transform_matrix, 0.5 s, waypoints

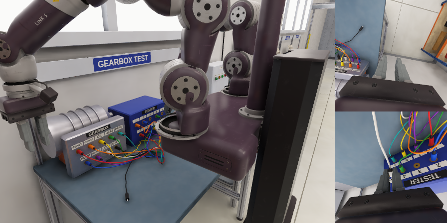R 463 -264 1021, 42 -16 -89, 35 94 0, 12. L 329 422 1176, 0 0 -100, -1 100 0, 25. Base. Camera -201 578 1431, 58 -73 -36, -79 -62 0
right matrix: -0.838 0.352 0.418 0.463 0.314 0.936 -0.158 -0.264 -0.447 -0.001 -0.895 1.021; gripper: 0.012
left matrix: -1.000 -0.010 -0.005 0.329 -0.010 1.000 0.000 0.422 0.005 0.000 -1.000 1.176; gripper: 0.025
base: 0.000 0.000 0.000

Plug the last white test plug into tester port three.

right matrix: -0.889 0.009 0.458 0.466 0.010 1.000 0.000 -0.193 -0.458 0.004 -0.889 1.024; gripper: 0.000
left matrix: -1.000 -0.010 -0.004 0.329 -0.010 1.000 0.000 0.422 0.004 0.000 -1.000 1.176
